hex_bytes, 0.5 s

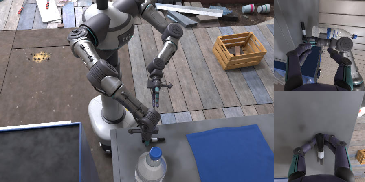R 74 861 374, 0 100 0, -12 0 99, 11, tips 0 -10 96, 8 12 97, -8 12 97. L 114 774 497, -2 18 -98, -1 -98 -18, 32, tips 0 22 96, 8 -21 97, -8 -21 97. Camera 872, 4 81 58, 100 -5 0

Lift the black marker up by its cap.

8008007D8800800800FFF80084F7CD8007C17DC8007C37DC8008008008008008009EB800800800800800800800800800
